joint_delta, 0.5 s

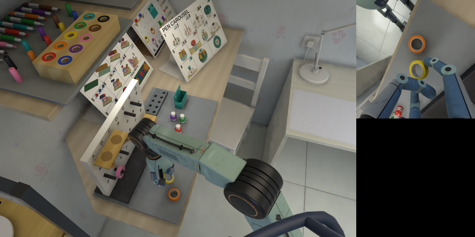R joints 5 13 83 -3 85 -18, 440 -54 68, -23 -5 -97, 95 22 -24, 43, tips 0 29 102, 28 13 150, -26 12 150. Torso joints 117. Camera 155 264 938, 36 -51 -78, -84 -53 -4

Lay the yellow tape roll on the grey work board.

R501516528496467502485i489498497m510498497
